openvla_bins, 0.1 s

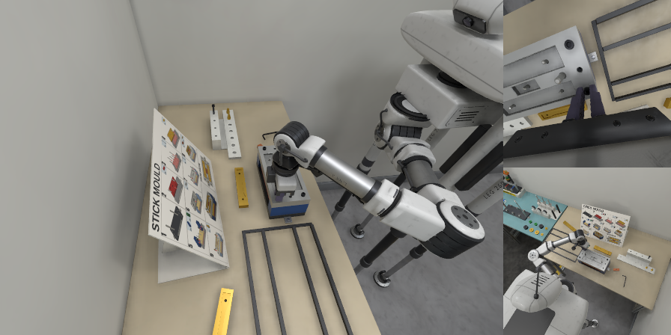R 81 82 733, -5 66 75, 6 75 -66, 11. Base. Camera 1564, 5 -67 -74

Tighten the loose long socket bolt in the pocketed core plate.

128 128 128 128 134 135 50 128 128 128
